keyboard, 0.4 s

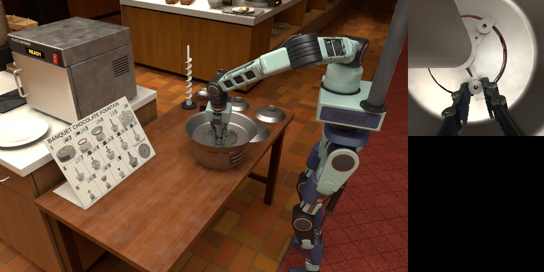R 75 783 1187, 6 97 22, 98 -1 -22, 23. Base. Camera 923, 1 54 84, 100 -1 0

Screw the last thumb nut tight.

> a1 w1 e16 x6
